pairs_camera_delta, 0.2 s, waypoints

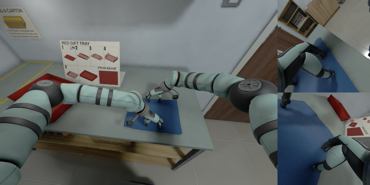R 95 53 661, 2 68 73, -99 -9 11, 48, tips 13 9 105, 18 70 105, 4 70 105. L 71 171 550, 3 68 73, -99 -8 12, 48, tips 13 -9 105, 18 -69 106, 3 -70 105. Base. Head 8 36. Camera 1314, -3 -68 -73

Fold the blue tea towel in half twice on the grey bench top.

R: position x=+1 y=+3 z=+3 rotation rx=-0.1 ry=-0.1 rz=+0.0 grip=-17 thumb thumb_x=+0 thumb_y=+3 thumb_z=+0 index index_x=+0 index_y=-5 index_z=+0 middle middle_x=+0 middle_y=-5 middle_z=+0 | L: position x=-1 y=+2 z=+3 rotation rx=-0.1 ry=+0.0 rz=+0.0 grip=-6 thumb thumb_x=+0 thumb_y=-3 thumb_z=-1 index index_x=+0 index_y=+3 index_z=-1 middle middle_x=+0 middle_y=+5 middle_z=+0 | base forward=+0 left=+0 turn_left=+0.0
